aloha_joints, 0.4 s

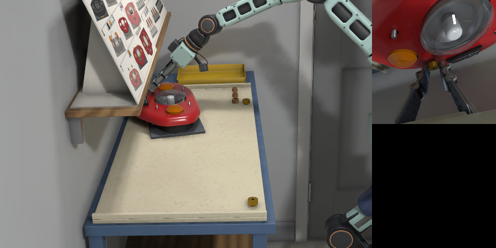R joints 34 43 22 75 -4 21 -15, 780 -227 111, 70 -6 -71, 9 100 1, 24. Torso joints 230. Base. Camera 524 1719 809, 7 -91 -40, -100 -6 -5
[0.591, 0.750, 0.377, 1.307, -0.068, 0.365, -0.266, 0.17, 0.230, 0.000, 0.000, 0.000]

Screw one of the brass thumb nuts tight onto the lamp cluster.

[0.309, 0.711, 0.034, 1.340, -0.087, 0.310, 0.087, 0.10, 0.230, 0.000, 0.000, 0.000]
